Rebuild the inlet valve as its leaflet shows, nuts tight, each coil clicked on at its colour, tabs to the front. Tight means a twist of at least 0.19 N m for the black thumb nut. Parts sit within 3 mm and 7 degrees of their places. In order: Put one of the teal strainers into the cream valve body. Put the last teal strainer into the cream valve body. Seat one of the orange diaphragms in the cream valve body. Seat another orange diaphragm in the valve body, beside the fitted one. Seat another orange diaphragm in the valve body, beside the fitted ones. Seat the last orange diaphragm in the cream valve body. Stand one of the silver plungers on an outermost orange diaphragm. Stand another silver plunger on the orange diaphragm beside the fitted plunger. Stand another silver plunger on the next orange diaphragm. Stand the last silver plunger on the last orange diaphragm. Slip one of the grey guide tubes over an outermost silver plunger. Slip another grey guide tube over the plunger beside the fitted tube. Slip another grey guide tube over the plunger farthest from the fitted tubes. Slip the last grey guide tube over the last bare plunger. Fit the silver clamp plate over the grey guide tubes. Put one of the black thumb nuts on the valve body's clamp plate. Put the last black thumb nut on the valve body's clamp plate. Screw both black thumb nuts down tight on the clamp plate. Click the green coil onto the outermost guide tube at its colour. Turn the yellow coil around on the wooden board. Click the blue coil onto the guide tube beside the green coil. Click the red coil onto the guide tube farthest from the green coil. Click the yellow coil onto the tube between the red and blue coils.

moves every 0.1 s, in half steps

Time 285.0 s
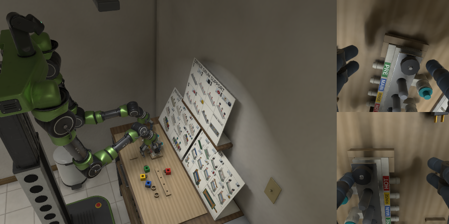C540 R481820526500600500411500455097t500440645i512554647m488554647e406767454 L466820573500600500586500551092t500555646i512446647m488446647e366768544

R508500468t500507501
R508500472t500508501
R512500484
R518498498
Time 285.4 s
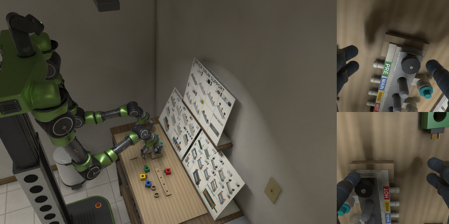C540 R482820521500600500410500455090t500447646i512554647m488554647e406767452 L466820572500600500586500551092t500555646i512446647m488446647e366768544

R518498514t500499500
R514498526t500498500
R502500534t500497500
R490498536
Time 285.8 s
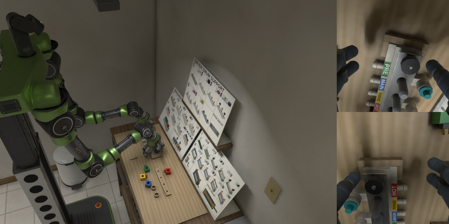C540 R485820525500600500410500456091t500446646i512554647m488554647e409766455 L466820572500600500586500551092t500555646i512446647m488446647e367768544

R478498530
R472498518
R472498502
R476498486
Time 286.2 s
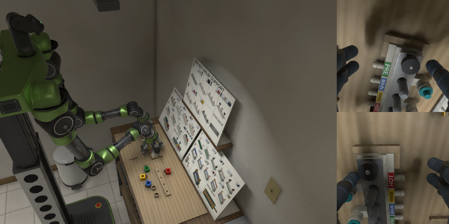C540 R481820529500600500410500455092t500445646i512554647m488554647e408766456 L466820572500600500586500551092t500555646i512446647m488446647e366768544

R486498476
R496498474
R506500470t500504500
R508500470t500507500
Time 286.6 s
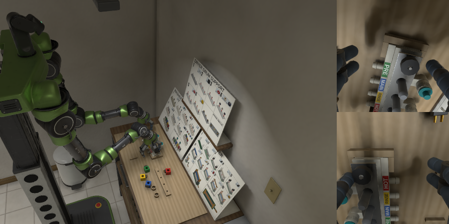C540 R480820526500600500411500455098t500439645i512554647m488554647e406767454 L466820573500600500586500551092t500555646i512446647m488446647e366768544

R508500468t500508501
R508498472t500509501
R512498482t500508501
R518498498t500505500
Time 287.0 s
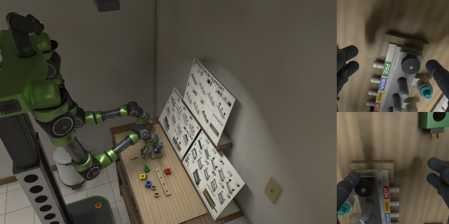C540 R482820521500600500410500455090t500447646i512554647m488554647e406767452 L466820572500600500586500551092t500555646i512446647m488446647e366768544

R518498514t500499500
R516498526t500497500
R504498534
R494496536t500498500
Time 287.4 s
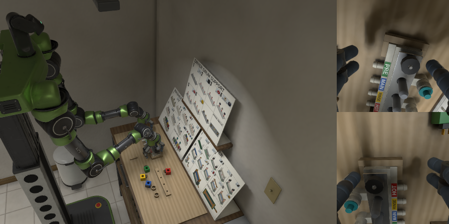C540 R485820525500600500410500456091t500446646i512554647m488554647e409766455 L466820572500600500586500551092t500555646i512446647m488446647e367768544

R488498524
hold
R496498502
hold
